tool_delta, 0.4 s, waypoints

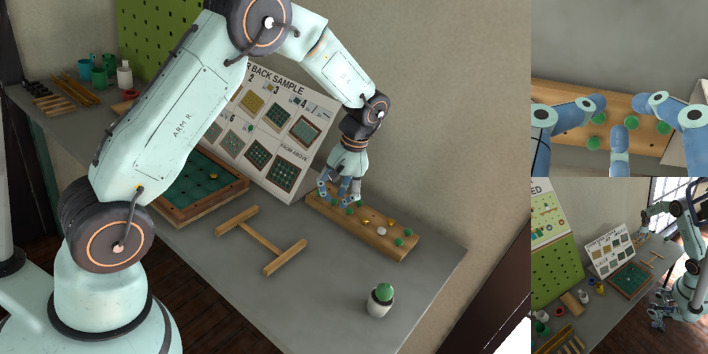R 247 581 740, 0 100 1, -47 -1 88, 28, tips 0 -22 147, 19 11 147, -19 11 146. Base. Camera 678, 7 59 81, 99 -12 0

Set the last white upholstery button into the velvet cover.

R425414512501500503499i500500500m500500500 B500500500
